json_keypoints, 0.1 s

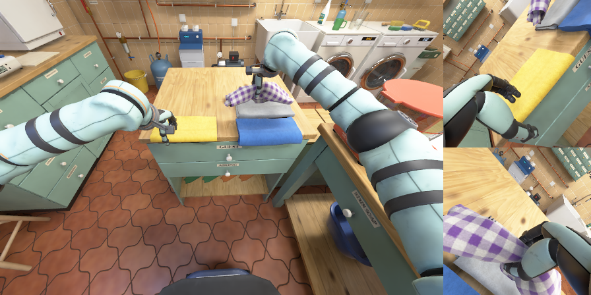R 749 -168 937, 0 0 -100, 100 0 0, 14, tips 12 26 104, 18 53 105, 4 54 105. L 564 137 905, 4 -1 -100, -99 14 -4, 53, tips 12 -7 105, 18 -72 105, 3 -72 105. Base. Head -3 34. Camera 223 -4 1241, 64 -4 -77, -5 -100 1
{"right": {"points": [749.2, -168.8, 1057.4, 731.7, -168.5, 937.4, 766.2, -168.5, 937.3], "thumb": [12.1, 26.1, 103.6], "index": [18.2, 52.6, 104.6], "middle": [3.6, 53.8, 104.8]}, "left": {"points": [559.3, 137.4, 1024.9, 527.6, 141.9, 903.7, 599.9, 131.7, 906.4], "thumb": [12.4, -6.7, 104.8], "index": [18.0, -72.4, 105.4], "middle": [3.2, -72.2, 105.1]}, "base": [0.0, 0.0, 0.000], "head": [-0.052, 0.600]}

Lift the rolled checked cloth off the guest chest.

{"right": {"points": [749.2, -168.8, 1057.8, 738.7, -168.5, 937.8, 759.1, -168.5, 937.7], "thumb": [13.7, 38.7, 99.6], "index": [17.6, 44.4, 101.9], "middle": [3.7, 50.8, 103.6]}, "left": {"points": [559.3, 137.3, 1025.0, 527.3, 141.9, 903.7, 600.0, 131.5, 906.4], "thumb": [12.5, -6.5, 104.8], "index": [17.9, -71.9, 105.4], "middle": [3.3, -72.1, 105.1]}, "base": [-8.1, -2.7, 0.000], "head": [-0.052, 0.602]}
